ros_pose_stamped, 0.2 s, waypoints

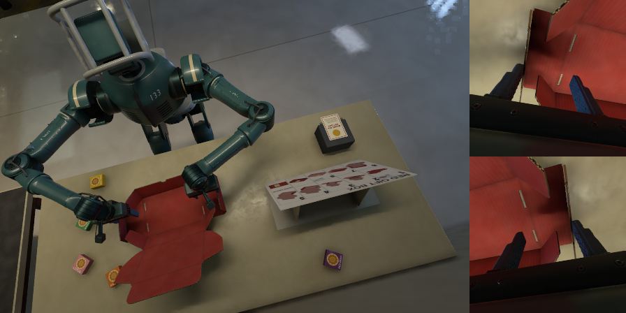R 483 -177 88, 1 1 -100, 8 -100 -1, 74. L 459 153 89, 2 -2 -100, 8 -100 2, 74. Base. Camera 691 303 962, -38 -1 -93, 20 97 -10
right_pose: {position: {x: 0.4835, y: -0.1772, z: 0.0882}, orientation: {x: -0.999, y: -0.040, z: -0.007, w: 0.005}}
right_gripper: {position: 0.0743}
left_pose: {position: {x: 0.4593, y: 0.1530, z: 0.0890}, orientation: {x: 0.999, y: 0.039, z: 0.008, w: 0.011}}
left_gripper: {position: 0.0740}
base: {forward: 0.0000, left: 0.0000, turn_left: 0.000}

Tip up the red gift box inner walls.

right_pose: {position: {x: 0.4868, y: -0.2199, z: 0.0579}, orientation: {x: -0.999, y: -0.039, z: 0.001, w: 0.022}}
right_gripper: {position: 0.0755}
left_pose: {position: {x: 0.4574, y: 0.1958, z: 0.0632}, orientation: {x: 0.999, y: 0.040, z: 0.002, w: 0.023}}
left_gripper: {position: 0.0762}
base: {forward: 0.0002, left: -0.0002, turn_left: 0.000}
